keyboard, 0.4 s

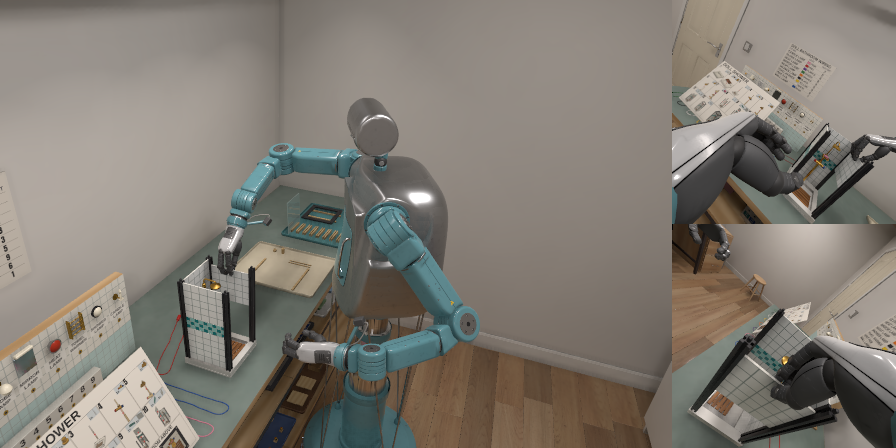R -281 846 1295, -2 100 -8, -38 -9 -92, 0, tips 15 40 124, 22 53 125, 5 55 125. L -50 844 999, -44 26 86, 89 0 46, 31, tips 15 -23 125, 21 -70 125, 4 -70 125. Base. Camera 1125, 3 46 89, 100 -6 0

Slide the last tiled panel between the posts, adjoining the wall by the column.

R> f38 w1 L> x1
